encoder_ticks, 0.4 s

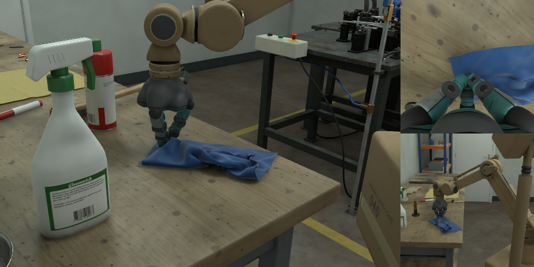R joints -7 42 119 0 90 -128, 661 84 935, 0 0 -100, -71 71 0, 1, tips 0 -10 119, 9 5 120, -11 6 121. Torso joints 48. Camera 529 867 1273, 7 -92 -39, -100 -9 2
1963,2522,3401,2050,3072,597,1,0,-10,119,9,5,120,-11,6,121,48

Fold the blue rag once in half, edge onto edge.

1969,2530,3416,2049,3073,590,0,0,8,105,-11,-7,100,9,-6,103,48
